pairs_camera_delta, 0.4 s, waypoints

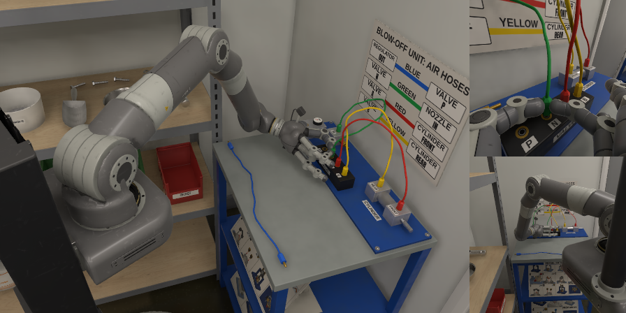R 305 -15 1262, 89 41 -19, -41 58 -70, 6, tips 0 -17 158, 30 95 176, 0 12 161, -30 95 176. Base. Camera 870, 1 -77 -64

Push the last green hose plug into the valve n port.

position x=-5 y=+12 z=+14 rotation rx=+1.1 ry=-1.8 rz=+2.2 grip=-6 thumb thumb_x=+0 thumb_y=+16 thumb_z=-11 index index_x=+0 index_y=+1 index_z=+0 middle middle_x=+0 middle_y=-28 middle_z=-21 ring ring_x=+0 ring_y=+1 ring_z=-1 | base forward=+0 left=+0 turn_left=+0.0
